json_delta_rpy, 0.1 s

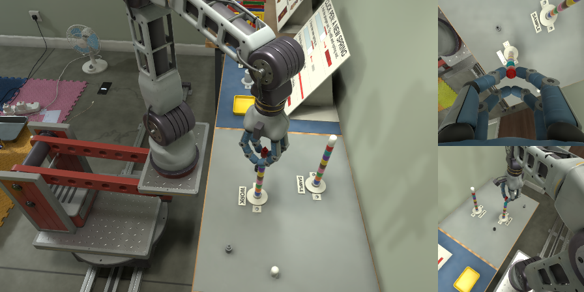R 599 -225 203, 0 1 -100, 91 -42 -1, 12, tips 19 -13 147, 18 14 146, -18 6 144, -18 -6 144. Camera 545 -725 771, -6 67 -74, 100 9 0

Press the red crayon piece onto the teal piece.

{"arm": {"position": {"x": 0.1, "y": -0.1, "z": -0.5}, "grip": 0.00}}
